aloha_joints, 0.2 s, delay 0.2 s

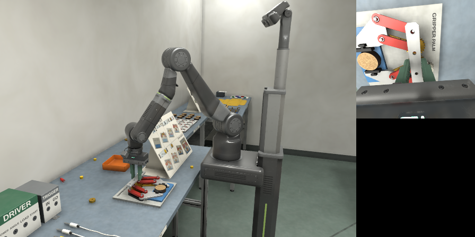R joints -46 49 94 0 37 -45, 436 291 70, 0 0 -100, 100 1 0, 23. Torso joints 534. Base. Camera -122 1335 644, 31 -92 -24, -95 -32 0
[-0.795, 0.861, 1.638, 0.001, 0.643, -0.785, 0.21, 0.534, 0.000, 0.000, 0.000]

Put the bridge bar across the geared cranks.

[-0.792, 0.879, 1.634, 0.001, 0.629, -0.788, 0.00, 0.534, 0.000, 0.000, 0.000]
